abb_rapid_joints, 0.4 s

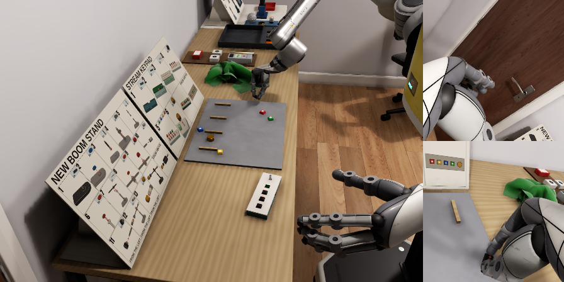R joints 71 90 -102 117 -147 51 -54, 519 -461 56, 19 17 -97, 68 -73 0, 2, tips 16 36 134, 17 62 136, 7 47 74, -11 45 66. L joints -12 42 58 136 -117 70 -88, 439 465 388, 84 -51 -20, -50 -86 10, 104, tips 9 10 133, 25 -112 135, 6 -113 135, -11 -113 131. Torso joints 692. Base. Camera 558 898 794, 9 -81 -58, -100 -8 -3
T_ROB_R: MoveAbsJ [70.6,89.7,-101.7,116.5,-146.8,51.1,-53.7], vmax, fine, tool0;
T_ROB_R: g_MoveTo 1.6;
T_ROB_R: Set_thumb [16.2,36.4,134.4];
T_ROB_R: Set_index [17.5,61.6,135.7];
T_ROB_R: Set_middle [7.3,46.9,74.1];
T_ROB_R: Set_ring [-10.6,44.5,65.7];
T_ROB_L: MoveAbsJ [-12.0,42.1,58.2,135.7,-117.0,69.7,-87.7], vmax, fine, tool0;
T_ROB_L: g_MoveTo 103.7;
T_ROB_L: Set_thumb [8.8,9.9,133.1];
T_ROB_L: Set_index [24.9,-112.5,134.9];
T_ROB_L: Set_middle [6.5,-112.6,135.3];
T_ROB_L: Set_ring [-11.4,-113.2,131.3];
Set_torso [692.3];
Set_base [0.0,0.0,0.0];

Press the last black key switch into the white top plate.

T_ROB_R: MoveAbsJ [75.2,87.8,-101.4,123.0,-144.9,57.5,-53.5], vmax, fine, tool0;
T_ROB_R: g_MoveTo 0.0;
T_ROB_R: Set_thumb [16.2,40.6,133.3];
T_ROB_R: Set_index [18.1,57.1,134.4];
T_ROB_R: Set_middle [7.2,46.8,73.9];
T_ROB_R: Set_ring [-10.6,44.5,66.0];
Set_base [-0.1,0.1,0.0];
